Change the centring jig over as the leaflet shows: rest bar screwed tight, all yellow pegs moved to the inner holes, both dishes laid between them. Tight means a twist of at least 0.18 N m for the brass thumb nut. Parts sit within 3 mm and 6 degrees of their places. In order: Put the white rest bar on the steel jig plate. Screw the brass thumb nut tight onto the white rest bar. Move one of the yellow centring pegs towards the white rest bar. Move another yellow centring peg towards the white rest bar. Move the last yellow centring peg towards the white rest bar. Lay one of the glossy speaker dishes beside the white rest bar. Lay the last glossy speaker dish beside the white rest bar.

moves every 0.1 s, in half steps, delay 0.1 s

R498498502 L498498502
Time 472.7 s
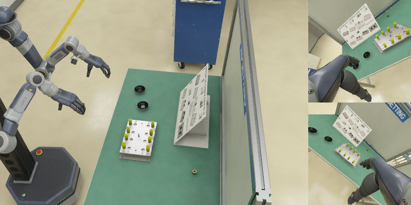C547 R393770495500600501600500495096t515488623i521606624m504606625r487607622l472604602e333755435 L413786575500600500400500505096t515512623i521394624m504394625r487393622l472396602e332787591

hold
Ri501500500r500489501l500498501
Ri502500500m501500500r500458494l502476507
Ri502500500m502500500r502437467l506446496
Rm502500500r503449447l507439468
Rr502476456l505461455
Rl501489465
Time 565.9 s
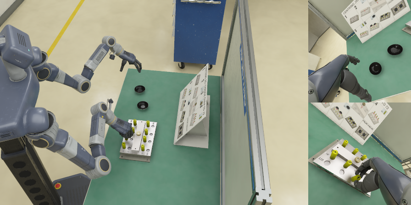C547 R453831501500600500599500484013t515531625i524560626m506558626r490540566l478539559e429797428 L456810614500600500400500504096t515512623i523394624m506394625r490460566l479461560e386795567

Rt501509497i499497498m500497497r500500497l501500497
R498498498m500497499
R498494498i499495499m500496499r500500497
R498488498r500500497l501501498
R498482498l501501498
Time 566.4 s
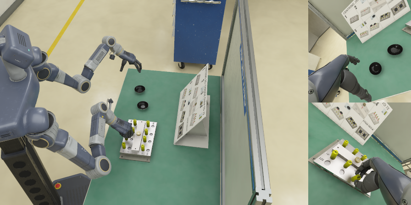C547 R453830501500600500599500485012t515533624i524560626m506558626r490540562l479539556e429797428 L456810614500600500400500504096t515512623i523394624m506394625r490460566l479461560e386795567

R502482498r500500497l500501498e514490503
R509486498
R519492495r500501497l500500498
R526498493
R526500493r500501498l500501498
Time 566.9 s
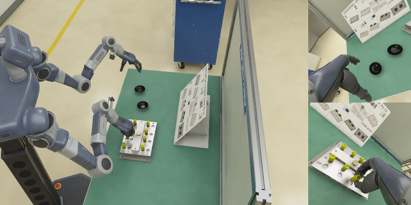C547 R456827501500600500599500485012t515532624i524560626m506558626r490540559l479540553e431795429 L456810614500600500400500504096t515512623i523394624m506394625r490460566l479461560e386795567

R520502493
R509502496
Rr500501499
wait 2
R500500498
R503504496
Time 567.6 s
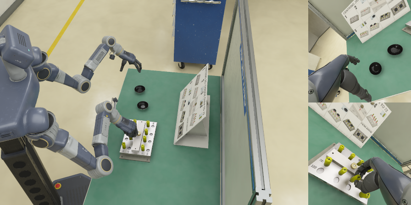C547 R460828500500600500599500485012t515532624i524560626m506558626r490542557l478541552e432794427 L456810614500600500400500504096t515512623i523394624m506394625r490460566l479461560e386795567

R503504496
R500502498
hold
hold
hold
R496502497
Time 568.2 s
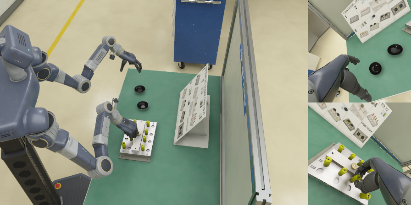C547 R461829500500600500599500485012t515532624i524560626m506558626r490542557l478541552e431795427 L456810614500600500400500504096t515512623i523394624m506394625r490460566l479461560e386795567

R496504497
R498506498
R498508498
R498508500
R498508500
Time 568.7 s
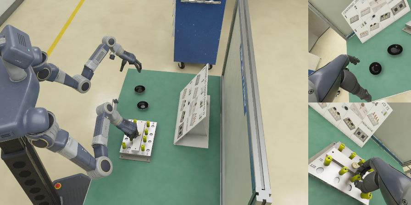C547 R460831500500600500599500484012t515532624i524560626m506558626r490542557l478541552e431795427 L456810614500600500400500504096t515512623i523394624m506394625r490460566l479461560e386795567

hold
R498502498
hold
hold
R498500498t500505499i499497499m500497499r500501500
R498498498t500502500i500499500m500499500
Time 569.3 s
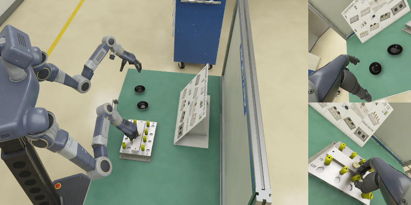C547 R460831500500600500599500485011t515532624i524559626m506558626r490542557l478541552e430796427 L456810614500600500400500504096t515512623i523394624m506394625r490460566l479461560e386795567

R498496498t500499500i500501500m500501500r500499500
R498492498t500498500i500502500m500502500r500499500
R498484498t500497500i500503500m500504500
R498476500t500496500i500504500m500505500
R498472500t500495500i500507500m500509500r500499502l500500502e515486507
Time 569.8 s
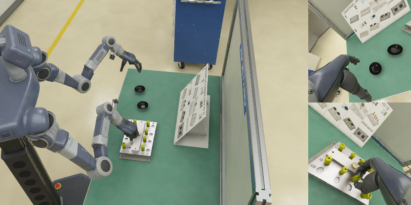C547 R460829500500600500599500485018t515529624i524562626m506561626r490541557l478541552e431795427 L456810614500600500400500504096t515512623i523394624m506394625r490460566l479461560e386795567

R495472493t500497500r500499506l500500503
R481480472l500500504
R465490449l501498505
R457496437r500500502l501498503
R458500441r500500502l500499503e470512452
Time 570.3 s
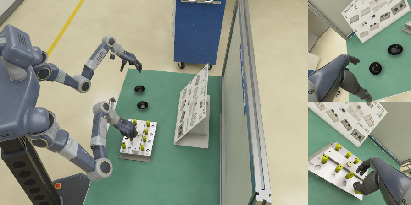C547 R455824492500600500599500485028t515525624i524568626m506569626r490540563l479540557e427796420 L456811614500600500400500504096t515512623i523394624m506394625r490460566l479461560e386795567

R474510465r500500502
R492518488r500500502l500500501
R500514498
hold
R498500500
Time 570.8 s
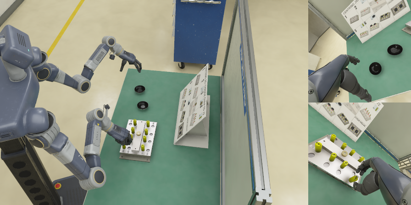C547 R451826486500600500599500485029t515525624i524568626m506569626r490540566l478540559e424798415 L456810614500600500400500504096t515512623i523394624m506394625r490460566l479461560e386795567

hold
R496500497t500504500i500494499m500495499
R498512498t500505500i500493499m500494499
R498522500i500494500m500494500
R498520498t500504500i500496500m500495500
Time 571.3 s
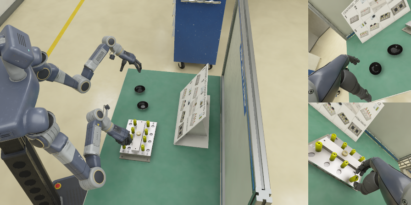C547 R451828486500600500599500485020t515529624i524563625m506564625r490540566l478539559e423798415 L456810614500600500400500504096t515512623i523394624m506394625r490460566l479461560e386795567

R498514498t500504500i500496500m500495500
Rt500504500i500495500m500495500
R498502498t500500499i499500500m500499500
Rt500504499i499498499m500499499
Rt501508497i499497498m500497498r500500497l500500497
